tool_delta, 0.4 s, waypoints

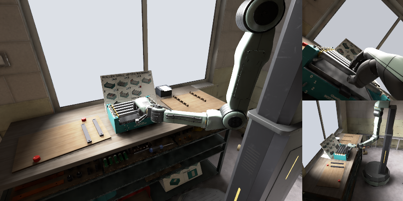R -93 518 893, -28 77 57, -34 -64 69, 16, tips 19 37 148, 31 72 150, 7 73 150, -14 52 67. Base. Camera 633, 0 44 90, 100 1 0

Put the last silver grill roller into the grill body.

R500500500500500500502t500499500i500501500m500501500r500500500 B500500500
